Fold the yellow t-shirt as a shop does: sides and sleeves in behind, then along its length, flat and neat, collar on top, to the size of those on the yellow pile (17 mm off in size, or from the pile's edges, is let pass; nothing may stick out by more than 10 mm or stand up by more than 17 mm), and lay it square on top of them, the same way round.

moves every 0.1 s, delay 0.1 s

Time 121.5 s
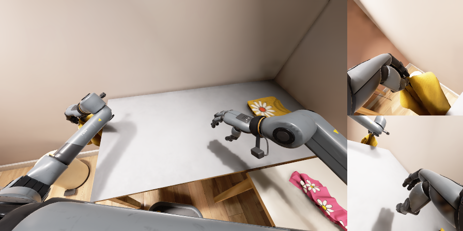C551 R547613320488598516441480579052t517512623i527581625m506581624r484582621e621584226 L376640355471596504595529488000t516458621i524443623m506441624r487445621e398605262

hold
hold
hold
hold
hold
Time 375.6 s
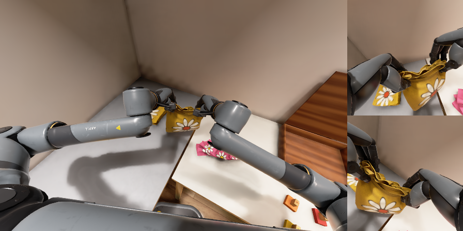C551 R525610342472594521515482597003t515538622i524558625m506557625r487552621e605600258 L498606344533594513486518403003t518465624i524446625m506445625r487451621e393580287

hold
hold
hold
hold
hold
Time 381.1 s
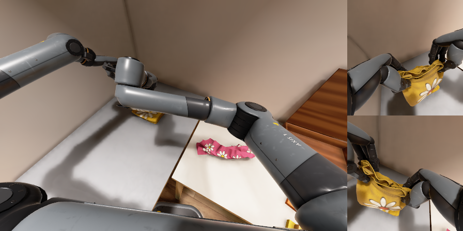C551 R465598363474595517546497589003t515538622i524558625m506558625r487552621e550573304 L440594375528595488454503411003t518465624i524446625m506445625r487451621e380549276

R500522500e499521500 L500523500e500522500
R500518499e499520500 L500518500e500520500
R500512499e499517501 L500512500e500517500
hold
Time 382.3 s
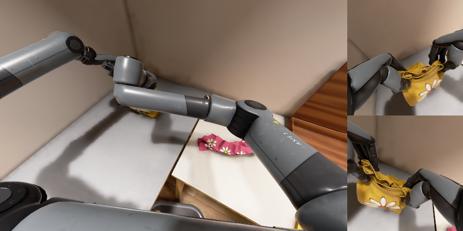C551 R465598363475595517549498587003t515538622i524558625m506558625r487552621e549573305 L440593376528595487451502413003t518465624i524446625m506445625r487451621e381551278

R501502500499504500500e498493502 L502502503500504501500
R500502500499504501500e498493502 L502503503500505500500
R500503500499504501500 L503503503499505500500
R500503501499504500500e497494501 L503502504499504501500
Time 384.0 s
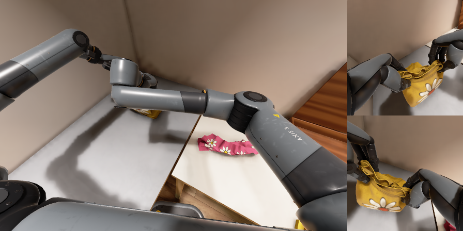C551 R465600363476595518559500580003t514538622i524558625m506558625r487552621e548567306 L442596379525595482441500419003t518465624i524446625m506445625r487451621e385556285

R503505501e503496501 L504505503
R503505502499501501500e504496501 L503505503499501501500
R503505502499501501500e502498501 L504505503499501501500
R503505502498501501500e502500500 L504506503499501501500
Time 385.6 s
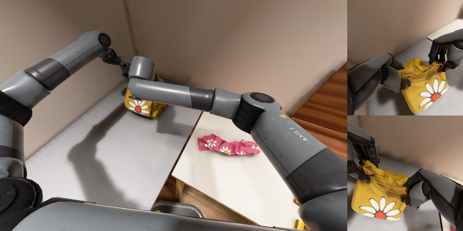C551 R470610372467594506558515580003t514538622i524558625m506557625r487552621e552568306 L448606388516594471442485420003t518465624i524446625m506445624r487451621e397561298

R503502506 L503502505
hold
L500499500500500500500
R500499499500500500500
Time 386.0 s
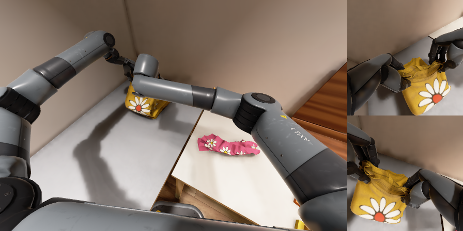C551 R471610374466594503556518581003t514538622i524558625m506557625r487552621e553568306 L449607390515594469444482419003t518465624i524446624m506445624r487451621e399561301

hold
hold
hold
R501500501 L500500500
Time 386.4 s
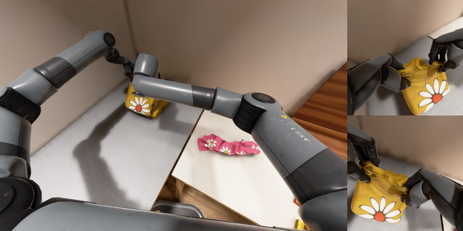C551 R471610374466594503556518581003t514538622i524558625m506557625r487552621e553568306 L449607390515594469444482419003t518465624i524446624m506445624r487451621e400561301

R502500504499499501500 L501500503499499500500
R504501507498498501500 L503501506498498501500
R506502509498498502500 L505502508497498502500
R505501509498498502500 L505502508498498502500
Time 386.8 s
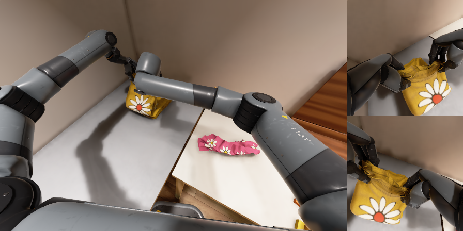C551 R472611376465594501554520582003t514538622i524558625m506557625r487552621e553568306 L449607392515593467446480418003t518465624i524446624m506445624r487451621e401561303

R505502509498498501500 L504502508498498501500
R504502508498498501500 L504502507498498501500
R504503508498498501500 L503503507499498501500
R504503508498498501500 L504503507499498501500
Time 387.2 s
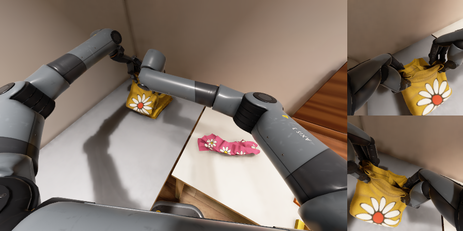C551 R474612380463593497551524582003t515538622i524558625m506557625r487552621e553568306 L451608395514592465449477418003t518465624i524446624m506445624r487451621e407561306

R504503508499499501500 L503504507498498501500
R504503508499499501500 L504504507499498501500
R504504507499498501500 L503504507499498501500
R504505507499498501500 L503505506499499501500
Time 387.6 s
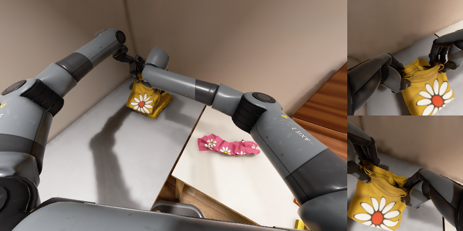C551 R476613384462592494549526583003t515538622i524558625m506557625r487552621e552568306 L453610398514592463451474416003t518465624i524446624m506445624r487451621e411561309

R504506507499499501500 L503506506499499501500
R504507507499499501500 L503507506499499501500
R503508507499499501500e497498501 L503508506499498501500
R503508507499499501500 L503508506
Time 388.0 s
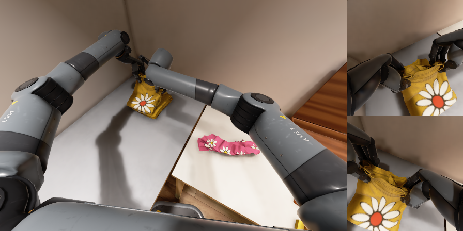C551 R477616387461591491547528584003t515538622i524558625m506557625r487552621e552568306 L454613401514591462453472416003t518465624i524446624m506445624r487451621e416561312

R504507507499499500500 L503508507499499501500
R503507506499499500500 L502508506
R502505504 L502505503500499500500
hold
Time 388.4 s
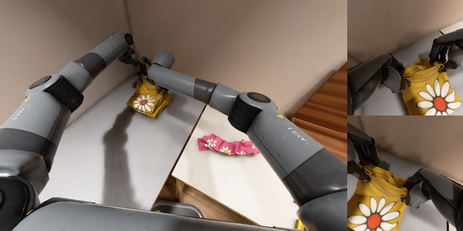C551 R479619389460591489546530584003t515538622i524558625m506557625r487552621e550567306 L455616403514591461455470416003t518465624i524446624m506445624r487451621e422561314

hold
hold
hold
R502498499 L502499500
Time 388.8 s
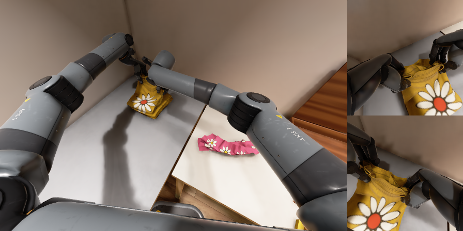C551 R479620390460591489545530584003t515538622i524558625m506557625r487552621e549568306 L455616403514591461455471415003t518465624i524446624m506445624r487451621e422561314

R503497499 L503497499
R503497498 L503496498
R503497498 L503497497
R504498498 L504498498
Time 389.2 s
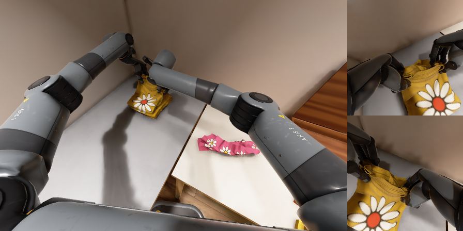C551 R479619389460591489545530584003t515538622i524558625m506557625r487552621e551568306 L456615403514591461455471415003t518465624i524446624m506445624r487451621e422561314

R504498498 L503499498
R504499498500499500500 L504499498
R504499498 L504499498
R504499498 L503499497
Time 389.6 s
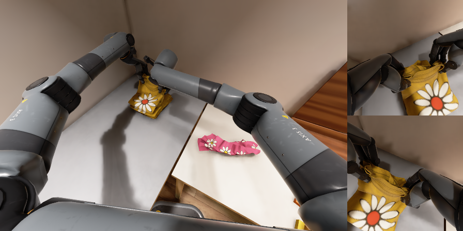C551 R481618388460591489545529584003t515538622i524558625m506557625r487552621e553568306 L457615402514591461455471415003t518465624i524446624m506445624r487451621e421562313

R504499499 L503499497499499500500
R504499498500499500500 L504499497
R504499498 L505499498500499500500
hold
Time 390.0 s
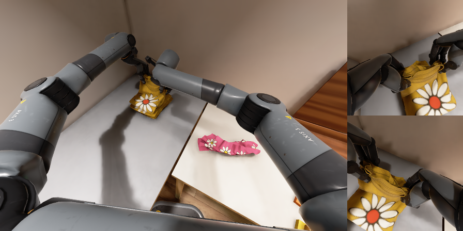C551 R483618387461591489544529585003t515538622i524558625m506557625r487552621e556568306 L459614401514591461456470415003t518465624i524446624m506445624r487451621e420562313

L501500499
hold
R500500500
hold
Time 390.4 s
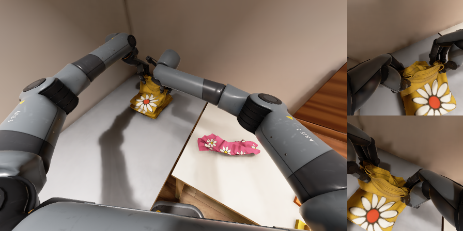C551 R483618387461591489544529585003t515538622i524558625m506557625r487552621e557568306 L459615401515591461457470415003t517465624i524446624m506445624r487451621e419562313

R499501499 L499500499
R497502498 L497501498
R496502499500499500500 L496502499
R497502500 L496503500
R497502500 L496503500
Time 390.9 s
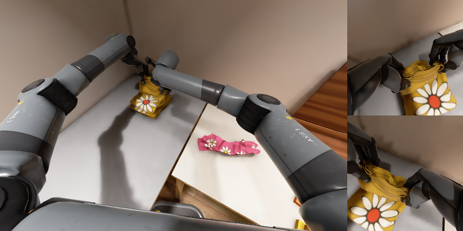C551 R482618387461591489544529585003t515538622i524558625m506557624r487552621e556569306 L458615400515591461457471415003t517465624i524446624m506445624r487451621e418562312

R497502501 L497502501
R497502501 L497502502500499500500
R497503501 L497502502
R497503502499500501500 L496503501
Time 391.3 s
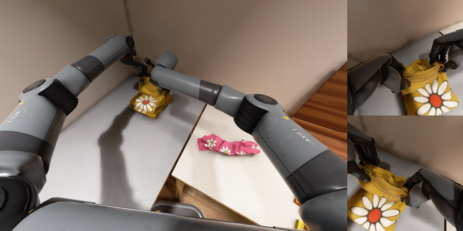C551 R481619388461591489543529585003t515538622i524558625m506557624r487552621e554569306 L457616401515591461457470415003t517465624i524446624m506445624r487451621e418563312

R496503502499499501500 L497503502
R496503502 L497503502499500501500
R496503502 L497503502
R497503503499500500500 L496503502
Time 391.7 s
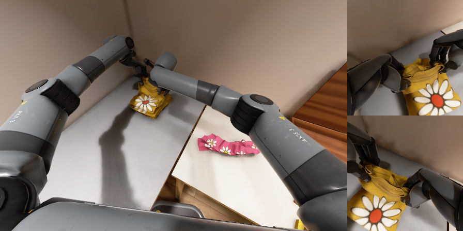C551 R479621388460591487542531585003t515538622i524558625m506557624r487552621e552569306 L455618402515591461458470415003t517465624i524446624m506445624r487451621e420563313

R497503503 L496503502499499500500
R497502501 L497502501
hold
R500500500
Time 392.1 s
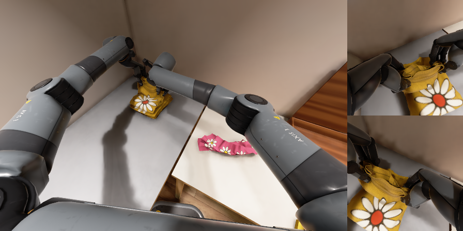C551 R478622389460591486542531585003t515538622i524558625m506557624r487552621e548569306 L454619402515590459458469415003t517465624i524446624m506445624r487451621e422563314

hold
L500500500
R500500500 L500500501
R501501502 L502500504501501500500
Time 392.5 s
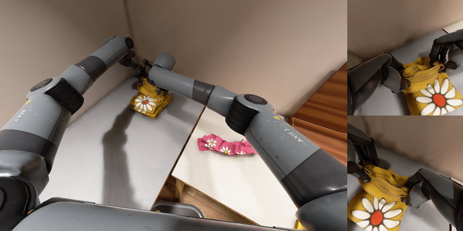C551 R478622390460591487542531585003t515538622i524558625m506557624r487552621e548569306 L454619403515590460458469415003t517465624i524446624m506445624r487451621e422563314

R503501504500501500500 L503501505
R503501505501501500500 L504502505501501500500
R502502505501501500500 L503503505
R502503504 L503502506501501500500
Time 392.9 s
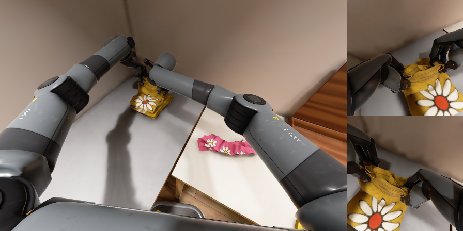C551 R479623391460591488543531585003t515538622i524558625m506557624r487552621e547569306 L455620405514591460457470415003t517465624i524446624m506445624r487451621e425562315

R502503504501501499500 L503503505
R503503504502501499500 L503504505501501499500
R502503504 L503504505502501499500
R502505503501500499500 L503504504
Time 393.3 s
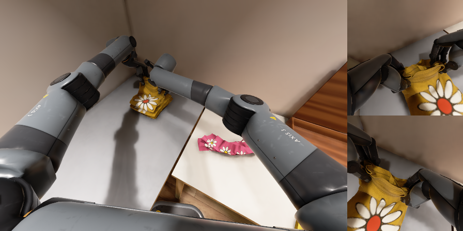C551 R480624393461591490544529585003t515538622i524558625m506557624r487552621e546569305 L456621407515591461456471415003t517465624i524446624m506445624r487451621e433561317

R502506503502500499500 L502505504502500500500
R502506503 L502506503502500499500e511498501
R502505503502501499500 L501506502502500499500e508500502
R500503501 L501503502e505500499
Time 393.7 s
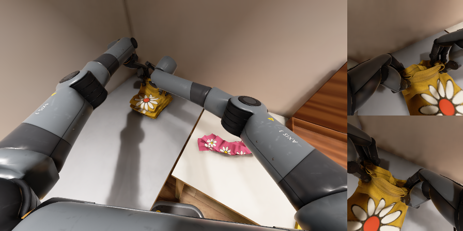C551 R481627395462592491545527585003t515538622i524558625m506557624r487552621e545570305 L457624408516592464455474414003t517465624i524446624m506445624r487451621e439560318

R500501500500500500500
hold
hold
hold
R501500501501500499500 L500500501501500500500
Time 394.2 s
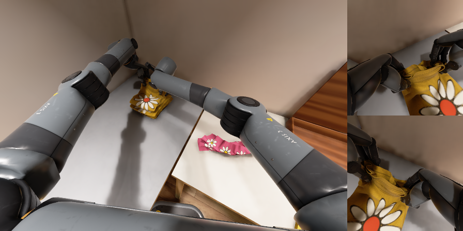C551 R481627395462592492545526586003t515538622i524558625m506557624r487552621e544570305 L457625409516592465455475414003t517465624i524446624m506445624r487451621e440560318

R501500501502500499500t503511496i499493497m500497498r500501500 L501500502502500499500t501486495i499508497m500503498r500499500e491503499
R501500502503500499500t503504499i500497499m500500499r500504500 L501500502502500498500t500493498i500501499m500499499r499494500e488505497
R501500502503500499500t502497501i500502500m500503500r499508500 L500500502502500498500t499499500i500496500m500496500r499492500
R501500502503500498500t502493501i500505500m500505500r499508499 L501499502503500499500t499504500i501492500m500492500r499490500
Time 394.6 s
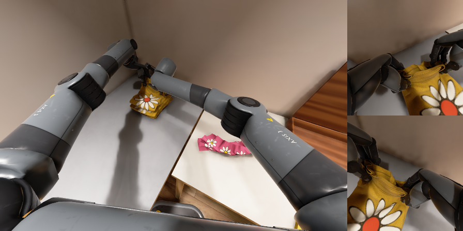C551 R481627396463593495545522586004t515537623i524558625m506558624r487554621e545570305 L457625410517593467455478414004t517465623i524445625m506444624r487448621e437561318

R502500502503500498500m500503500r499506500 L501499502503500499500t499502500i500495500m500496500
R501499502503500499500t501491501i501507500m500506501r499507500 L501500501503500498500t500508500i501491500m500492500r499491500
R501500502503500499500t500497500i500503500m500502500r500503500 L502499502503500498500t500503500i500497500m500498500r500496500
R501500502503500498500t500495500i500505500m500505500r499506500 L501500502503500498500t500506500i501494500m500494500r499493500
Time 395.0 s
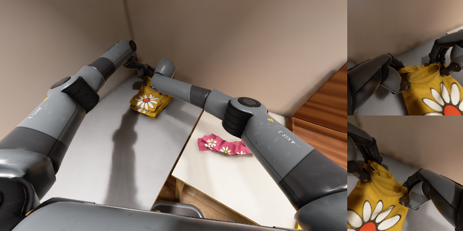C551 R482627397465594499546518587019t517529624i525565625m506564625r486564621e546571305 L458624411519594471454483413017t517470624i525436625m506436624r486437621e432563316

R501500502503500498500t500499500i500501500m500502500r500502500 L501500503503500498500t500502500i500499500m500498500r500497500
R501499502503500498500t500495500i500505500m500506500r499506500 L501500502503500498500t500506500i501495500m500494500r499493500
R501499502503500499500t500498500i500502500m500502500r500502500 L502499502503500499500t500502500i500498500m500498500r500498500
R502499502503500499500t500494500i501506500m500506500r499506500 L501499502503499499500t500506500i501494500m500494500r499494500
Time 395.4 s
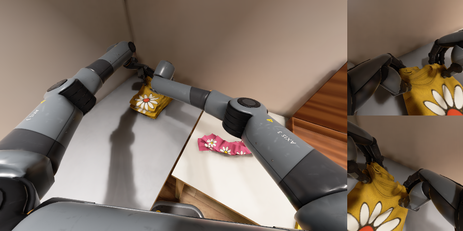C551 R482627398468595503546512588026t517525624i525568625m506568625r486568621e546571305 L459624412522594475454488412026t517475624i525432625m506431624r485431621e429565316

R502499503504500498500t500498500i500502500m500502500r500502500 L502499503503500498500t500502500i500498500m500498500r500498500
R502499503504500498500t500493500i501506500m500506500r499506500 L501499503504500498500t500507500i501494500m500494500r499494500
R501499503503500498500t500498500i500501500m500501500r500501500 L502499503504500498500t500502500i500498500m500499500r500498500
R502499503503500498500t500493500i501506500m500506500r499506500 L501499502504500498500t500507500i501494500m500494500r499494500
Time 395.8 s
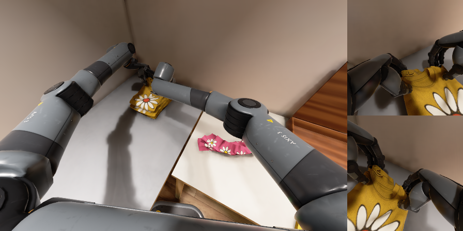C551 R483627399470595508546507588036t517520624i526573625m506573625r485573621e546571305 L459624413524595480454493412036t517479624i526427625m506426624r485426621e427566315

R501499503504500498500t500498500i500501500m500502500r500502500e502497500 L502499503504500498500t500502500i500498500m500498500r500498500
R502499503504500498500t500493500i501507500m500507500r499507500 L501499503504500498500t500507500i501494500m500493500r499494500
R502499503504500498500t500499500i500501500m500501500r500502500 L502499503503500498500t500502500i500498500m500498500r500498500
R502500503504500498500t500494500i501506500m500506500r499506500 L502499503504500498500t500507500i501494500m500494500r499493500
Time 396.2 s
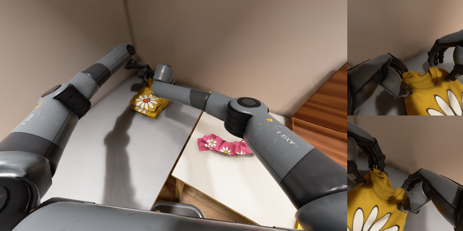C551 R484627401473595513546500589046t517515624i526578625m506578625r485578621e547571305 L460624415527595486454500411046t516485624i526422625m506421625r485422621e425568314

R502499503504500498500t500498500i500501500m500501500r500501500 L502499503504500497500t500502500i500498500m500499500r500498500
R502499503504500498500t500493500i501507500m500507500r499506500 L501499503504500497500t500507500i501493500m500494500r499494500
R502500503504500498500t500498500i500502500m500501500r500501500 L502499504504500498500t500502500i500498500m500498500r500499500
R502500504505500498500t500494500i501506500m500506500r499506500 L502499504505499498500t500507500i501494500m500493500r499494500
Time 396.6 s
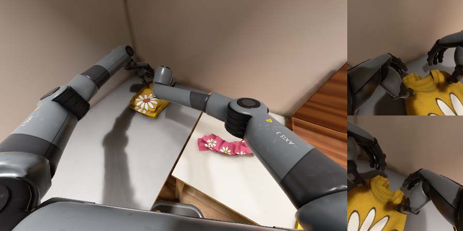C551 R485627403476595519546494589056t517511624i527583625m506583625r484583621e547571305 L461623417530595491454507412056t516490624i527417625m506417625r484417621e424569313

R502499504505500498500t500498500i500502500m500502500r500502500 L502499504505499498500t500502500i500499500m500498500r500498500
R502499504505500497500t500493500i501507500m500507500r499507500 L501500503504500498500t500506500i501494500m500494500r499493500
R502499504505500497500t500498500i500502500m500502500r500502500 L502500503504500497500t500502500i500498500m500498500r500498500
R502499504504500498500t500493500i501506500m500506500r499507500 L502500503505500497500t501506500i501494500m500494500r499494500
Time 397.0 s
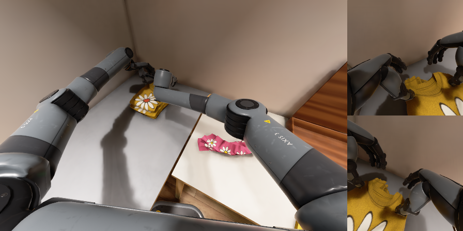C551 R486626405480594526546485588066t517506624i527588625m506588625r484588621e547572305 L462623419533594498454514412066t516494624i527412625m506412625r484411621e422571312

R502499503504500498500t500497500i500502500m500503500r500503500 L502499504505500497500t501503500i500498500m500498500r500498500
R502498503505500498500t500494500i501505500m500506500r499506500 L502499504505500498500t500505500i500495500m500495500r500495500
R502497503505500498500t500497500m500503500r500503500 L502500503505500498500t500503500m500497500
R502496503505500498500t500496500i500504500m500504500r500504500 L502500503505500497500t500504500i500495500m500495500r500496500
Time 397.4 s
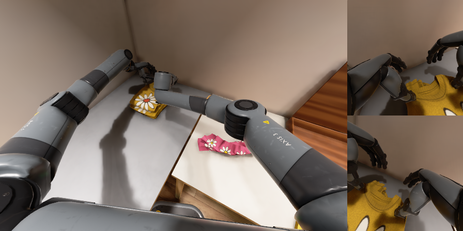C551 R487626407483593532545478587076t516500624i528593625m506593625r483593621e547572304 L463623421537593505455522413075t517499624i528407625m506407625r483407621e422573311

R502496503505500497500t500497500i500503500m500503500r500503500 L501500503504500497500i500497500m500497500
R502496503505500497500t500497500i500503500m500503500r500503500 L502500503504500498500t500503500i500497500m500497500r500497500
R501495503504500498500m500502500 L501500503505500498500
R501496502503500499500
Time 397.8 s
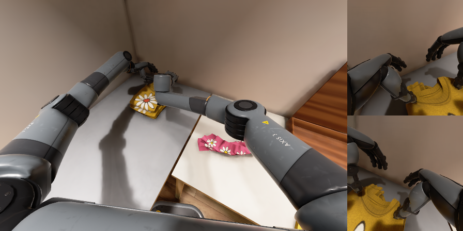C551 R487624408486591539544470585084t516496624i528597625m506597625r483597621e547573304 L464623422540591511456529415083t517503624i528403625m506403625r483403621e422574310

L500500500
hold
hold
R500502498501500499500i500499500m500499500r500499500 L500502499501500499500t500499500i500501500m500501500r500501500
R499504497502500498500t501502500r500495500 L499504498503500498500t500497500i500502500r500502500
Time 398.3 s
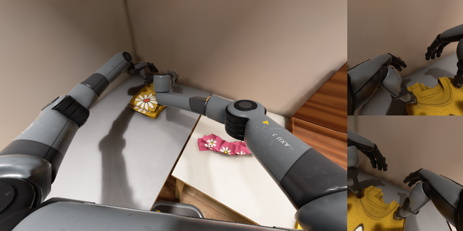C551 R488623409487590541544468584085t516496624i528597625m506597625r483598621e547573304 L464623422541591512456531416085t517504624i528403625m506403625r483403621e421575310

R498505497503500498500t501508501i500496501m500498500 L498505497503500498500t500498500m500502500
R498505498503500499500t500503500i500498500m500498500r500498500 L499504497503500498500t500497500i500502500r500502500
R499504498503500499500t500502500i500498500m500499500r500497500 L500503498503500498500t500492501i500505501m500503500
R500503498503500498500t500498499i500501499m500498499r500501500 L500503499503500499500t500499500i500501500m500501500r500502500
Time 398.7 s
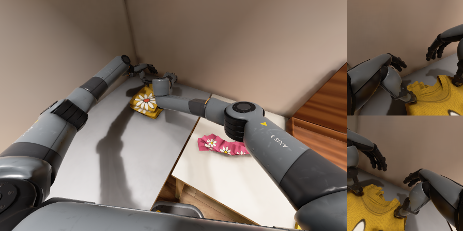C551 R487625408489589544543464583078t517501624i528594625m506596625r483593621e547574304 L463625422543589516457536417080t517501624i528405625m506404625r483404621e420578308

R499503499503500498500t500499500i500501500m500499500r500498500 L500503499503500499500t500496500i500502500m500502500
R499502499503500499500t500506500i500497500m500498500r500497500 L500502499503500498500t500502499i500499499m500502500r500502500
R500501500503500499500t500501500i500499500m500499500r500498500 L500502500t500499500m500501500
R501500500502500499500t500505500i500497500m500498500r500497500 L500500501502500499500t500494500i500503500m500503500r500502500
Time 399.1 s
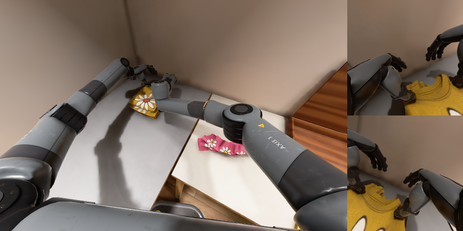C551 R487626407491587548542460581077t517500624i528594625m506594625r483591621e546575303 L463626421545587520458541419073t517497624i528407625m506407625r483406621e418580307

R501500501502500499500t500499500r500501500 L501500501503500499500t500501500i500501500m500501500
R501500501502500499500t500503500i500498500r500497500 L501500501t500501500i500502500m500502500r500502500
R501500502502500499500t500499500m500499500r500501500 L501500502502500499500
R502500503502500499500t500503500i500499500m500499500r500497500 L501500503502500499500m500501500
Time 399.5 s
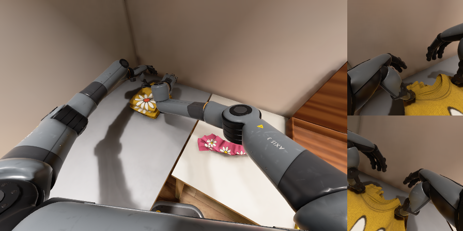C551 R487626408492586551542456580072t517503624i528591625m506592625r484590621e545576303 L464626422546586523458544420071t517496624i528409625m506408625r483408621e419581306

R502500504502500499500t500500499i500499500m500498500r500501500 L502501503502500499500t500496500i500502500m500501500r500501500
R502500504502500499500t500503500i500498500m500499500r500497500 L503500504502500499500t500499500m500502500r500502500
R502500504502500499500t500500499m500498500r500501500 L502500505t500499500i500502500m500501500
R502500504t500499500 L502499505501500499500i500501500m500501500r500501500
